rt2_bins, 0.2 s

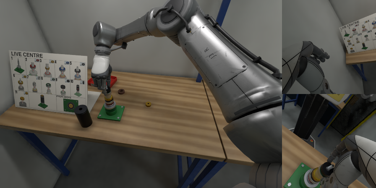R 636 -48 167, 1 1 -100, -89 46 0, 25, tips 14 22 134, 17 79 136, 7 47 80, -10 43 71. L 461 523 501, 0 0 -100, -100 0 0, 104, tips 9 10 133, 25 -112 135, 7 -113 135, -11 -113 131. Base. Head -20 41. Camera 135 -28 558, 70 -26 -67, -34 -94 0

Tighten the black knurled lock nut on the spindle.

0 128 129 128 127 128 172 194 128 128 128 128 128 128 128 128 128 128 128 128 128 129 128 128 128 128 0 128 128 128 128 128 128 128 128 128 128 128 128 128 128 128 128 128
